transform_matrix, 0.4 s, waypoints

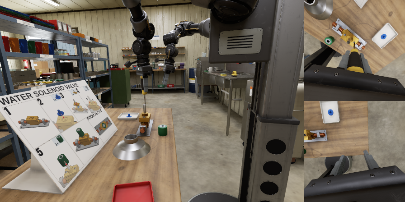R 405 -298 204, 23 9 -97, 37 -93 0, 55. L 442 -17 203, -1 -3 -100, 63 -77 1, 29. Camera 137 759 336, 32 -92 -23, -95 -32 -3
right matrix: 0.899 0.373 0.228 0.405 0.363 -0.928 0.087 -0.298 0.244 0.004 -0.970 0.204; gripper: 0.055
left matrix: 0.772 0.635 -0.014 0.442 0.634 -0.773 -0.026 -0.017 -0.027 0.011 -1.000 0.203; gripper: 0.029

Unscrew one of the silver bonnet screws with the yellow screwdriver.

left matrix: 0.383 0.924 0.001 0.442 0.923 -0.383 -0.026 -0.017 -0.024 0.011 -1.000 0.200; gripper: 0.000
